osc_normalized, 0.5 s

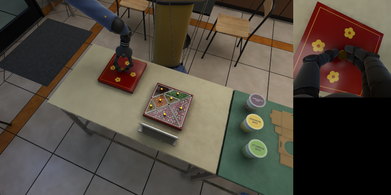R 474 -395 861, 36 -15 -92, -7 -99 14, 19, tips 0 -21 175, 15 17 175, -15 24 178. Base. Camera 1228 -213 1817, -48 -1 -88, -1 100 0

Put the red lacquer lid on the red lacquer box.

[-0.001, 0.001, 0.060, -0.015, 0.002, 0.002, 1.00, 0.000, 0.008, 0.008, 0.000, -0.003, 0.005, 0.000, -0.027, -0.004, 0.000, 0.000, 0.000]
